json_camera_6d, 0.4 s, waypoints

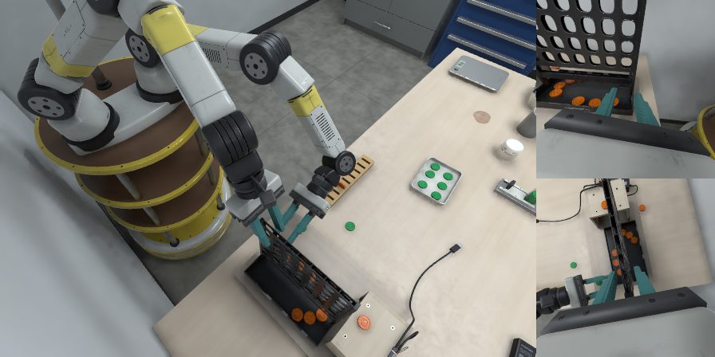R 8 123 634, 27 72 63, -69 60 -39, 37. L 49 160 810, -60 80 -4, -69 -49 52, 38. Camera 840, -1 -55 -84
{"right": {"position": [0.008, 0.123, 0.634], "rotation": [0.666, 0.332, -0.668, -0.694, 0.604, -0.391], "gripper": 0.037}, "left": {"position": [0.049, 0.160, 0.810], "rotation": [-0.401, -0.340, -0.850, -0.694, -0.493, 0.525], "gripper": 0.038}}

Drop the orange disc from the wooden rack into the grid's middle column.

{"right": {"position": [0.007, 0.123, 0.633], "rotation": [0.671, 0.323, -0.667, -0.685, 0.613, -0.393], "gripper": 0.040}, "left": {"position": [0.078, 0.131, 0.827], "rotation": [-0.637, -0.325, -0.699, -0.500, -0.516, 0.695], "gripper": 0.038}}
